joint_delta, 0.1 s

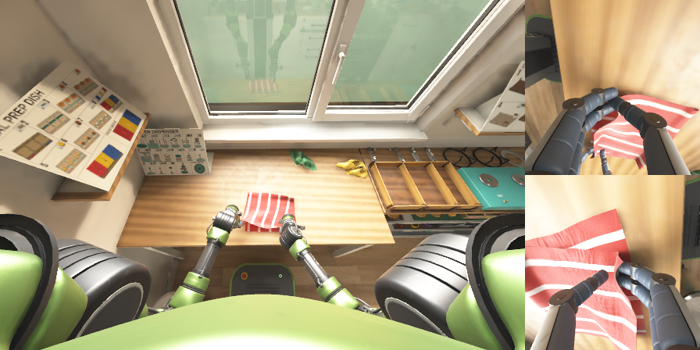R joints -30 -23 96 -45 -39 -110, 369 -115 807, 18 7 -98, -97 20 -16, 12, tips 0 -14 146, 12 15 147, -12 15 147. L joints -17 -21 104 -11 -44 -150, 377 124 845, 0 -14 -99, 100 7 -1, 0, tips 0 3 144, 12 -1 146, -12 -2 146. Torso joints 767. Base. Head 0 58. Camera 100 0 1758, 53 0 -85, 0 -100 0

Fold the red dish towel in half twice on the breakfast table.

R500500500500500500491t500505500i500495500m500495500 Lt500490495i500509496m500510495 B500500500
